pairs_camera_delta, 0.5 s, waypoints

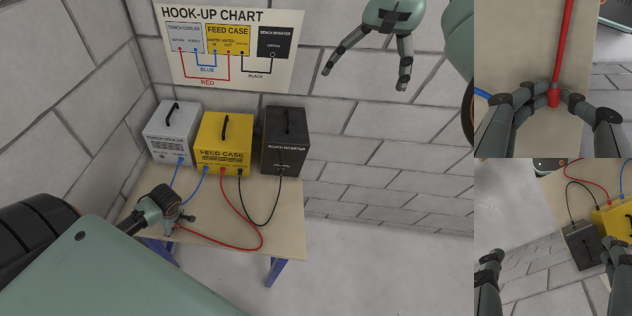R 268 -176 452, 0 65 76, -88 -36 31, 126, tips 0 -75 146, 12 74 147, -12 74 147. L -231 246 793, -12 55 83, -25 79 -56, 14, tips 0 17 146, 12 -14 147, -12 -14 147. Base. Camera 1604, 0 -65 -76

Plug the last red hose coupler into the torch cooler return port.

R: position x=+0 y=-2 z=+1 | L: position x=+0 y=+1 z=+2 rotation rx=+0.4 ry=+0.1 rz=+0.0 grip=-14 thumb thumb_x=+0 thumb_y=-29 thumb_z=-16 index index_x=+0 index_y=+22 index_z=-11 middle middle_x=+0 middle_y=+22 middle_z=-11 | base forward=+0 left=-1 turn_left=+0.0
